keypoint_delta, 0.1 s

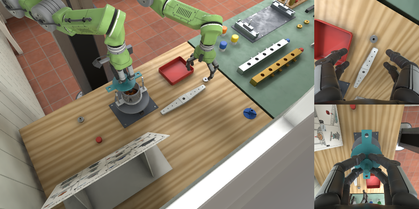R -133 662 527, 0 100 0, -57 0 82, 5, tips 19 -10 146, 18 11 145, -18 10 146, -18 -10 145. L 203 799 674, 1 100 -1, 84 -1 -54, 91, tips 18 53 146, 18 -54 147, -18 -53 147, -18 53 147. Base. Camera 901, 0 85 52, 100 0 0

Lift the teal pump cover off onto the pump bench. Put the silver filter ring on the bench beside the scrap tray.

R458496475497500504502499497t499511494i500485493m500484492r500516492 L457475479492502499506500504t500500500i500500500m500499500r500500500 B500500500
